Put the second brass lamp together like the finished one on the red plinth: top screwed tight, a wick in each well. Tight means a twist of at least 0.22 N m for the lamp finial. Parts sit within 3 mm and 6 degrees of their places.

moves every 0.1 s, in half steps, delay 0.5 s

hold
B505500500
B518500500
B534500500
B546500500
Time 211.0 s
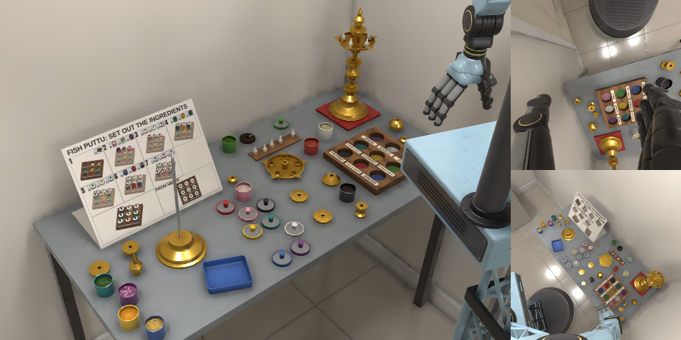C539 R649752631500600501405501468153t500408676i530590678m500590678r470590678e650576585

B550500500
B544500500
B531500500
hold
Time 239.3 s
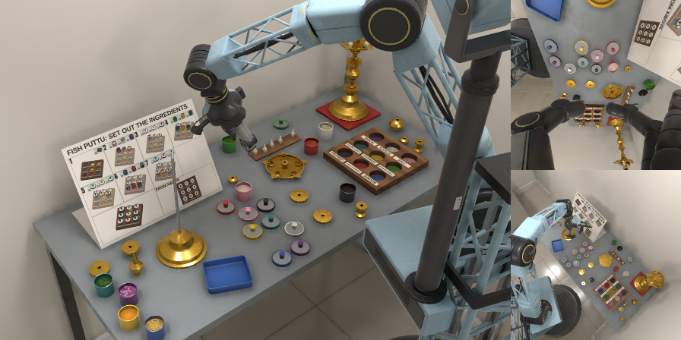C539 R496747590527593525439497579032t500471658i530625657m500526660r470625657e570629530

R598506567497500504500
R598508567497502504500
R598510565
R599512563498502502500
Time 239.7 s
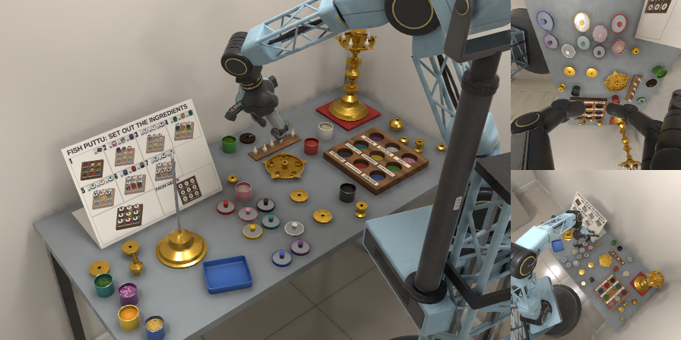C539 R514747602526594523440497580032t500471658i530625657m500526660r470625657e582624534

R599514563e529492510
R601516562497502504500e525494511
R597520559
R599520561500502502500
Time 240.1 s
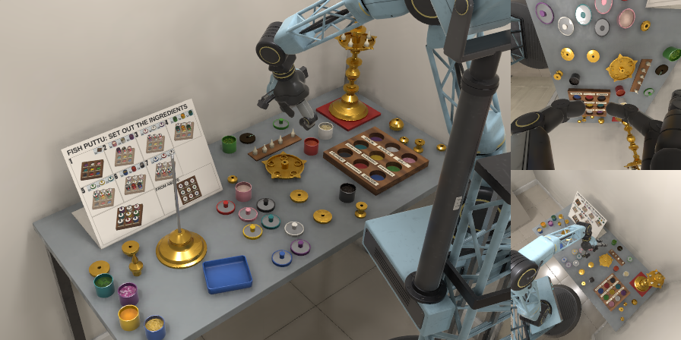C539 R534749615524595521440498580032t500471658i530625657m500526660r470625657e591621537

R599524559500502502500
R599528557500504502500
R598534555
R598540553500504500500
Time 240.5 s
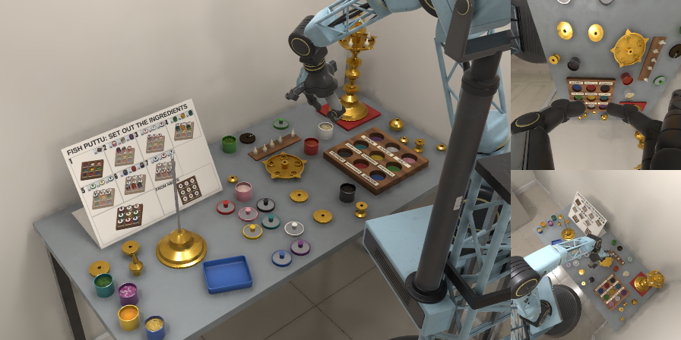C539 R554752628522596518441498581032t500471658i530625657m500526660r470625657e596620540

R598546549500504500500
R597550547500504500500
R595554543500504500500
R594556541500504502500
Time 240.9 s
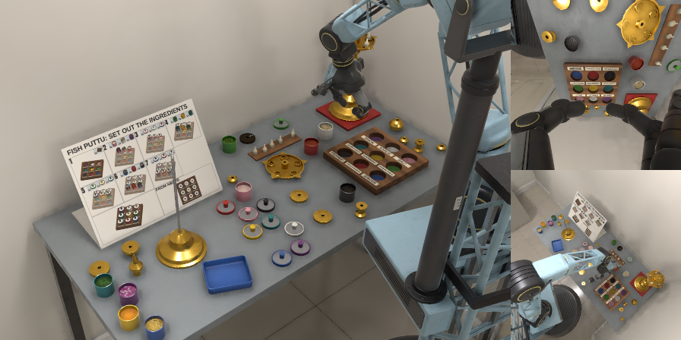C539 R577759641521596517443498582032t500471658i530625657m500526660r470625657e599620547

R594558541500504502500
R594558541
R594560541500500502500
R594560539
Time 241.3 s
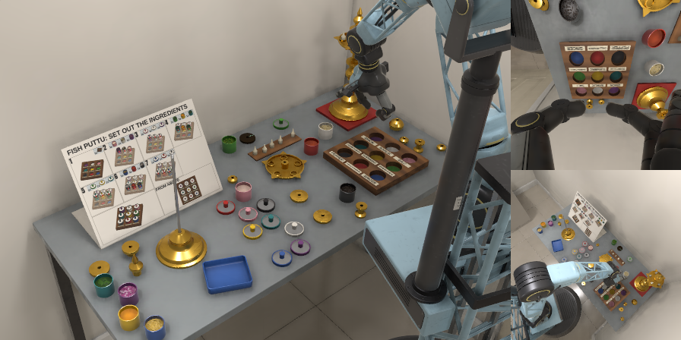C539 R597769650522596515445499583032t500471658i530625657m500526660r470625657e599624557

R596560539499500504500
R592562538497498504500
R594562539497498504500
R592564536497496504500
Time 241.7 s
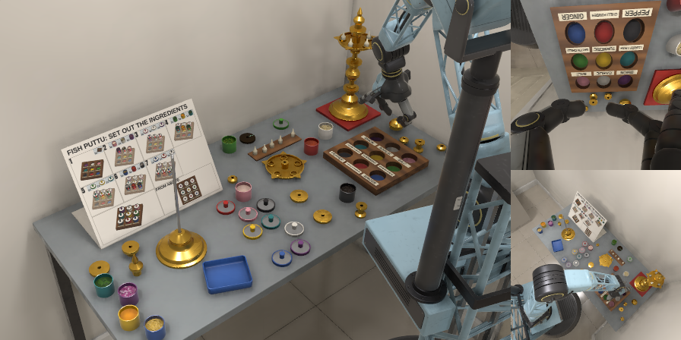C539 R613780658521597514446499584032t500471658i530625657m500526660r470625657e602629571

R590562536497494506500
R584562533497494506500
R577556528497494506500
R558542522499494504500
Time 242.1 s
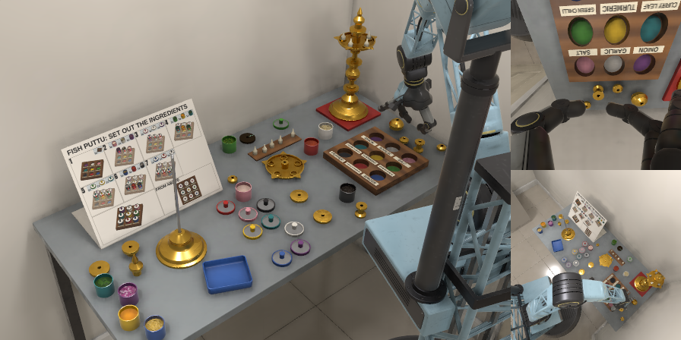C539 R633792665519597512446500584032t500471658i530625657m500526660r470625656e611637587

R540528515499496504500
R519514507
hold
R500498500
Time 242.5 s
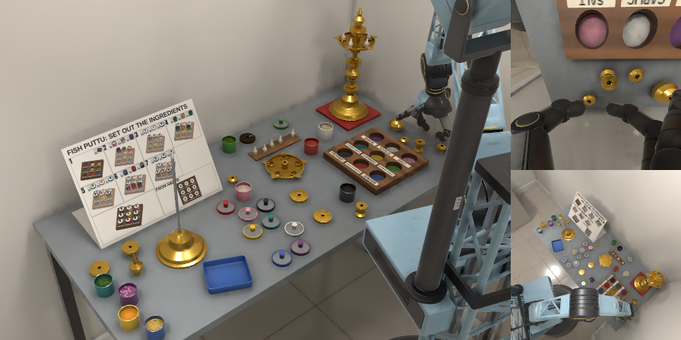C539 R651806672515598510443501582032t500471658i530625657m500526660r470625657e626646601

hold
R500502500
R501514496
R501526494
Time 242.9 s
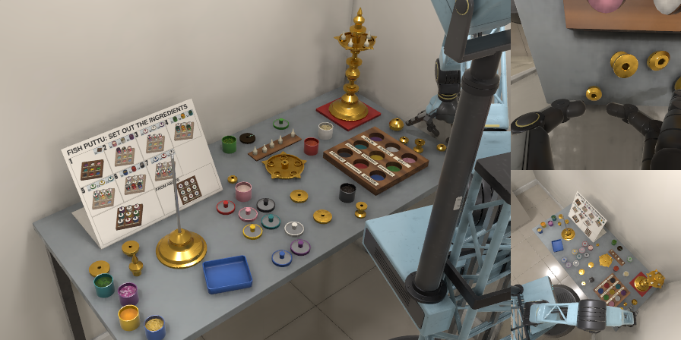C539 R658811675513599509441500581032t500471658i530625657m500526660r470625657e632649604

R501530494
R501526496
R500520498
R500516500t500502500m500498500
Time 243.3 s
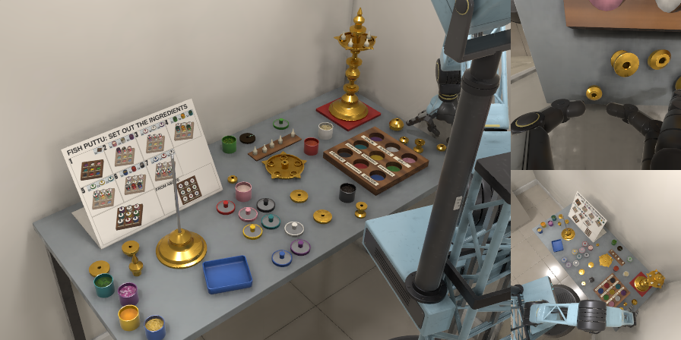C539 R658812675513599509441500581032t500471658i530625657m500526660r470625656e632649604

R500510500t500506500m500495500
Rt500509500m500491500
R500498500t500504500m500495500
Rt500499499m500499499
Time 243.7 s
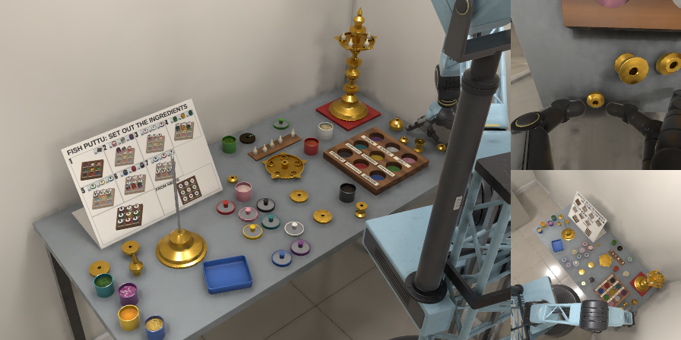C539 R658817674513599509441500581032t500471658i530625657m500526660r470625657e632652607

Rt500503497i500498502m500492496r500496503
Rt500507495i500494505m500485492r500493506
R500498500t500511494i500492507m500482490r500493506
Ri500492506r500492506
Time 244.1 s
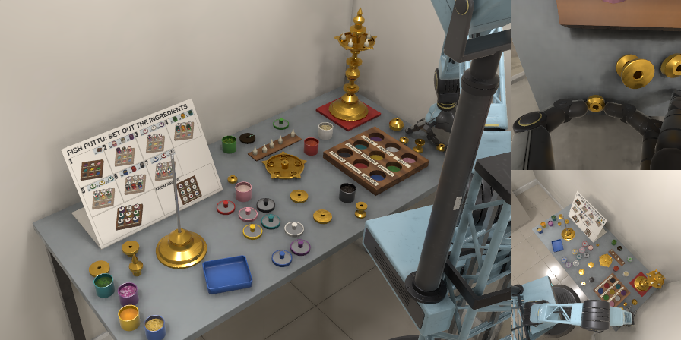C539 R658818674513599509441500581024t500476659i530625657m500523661r470625656e632653608

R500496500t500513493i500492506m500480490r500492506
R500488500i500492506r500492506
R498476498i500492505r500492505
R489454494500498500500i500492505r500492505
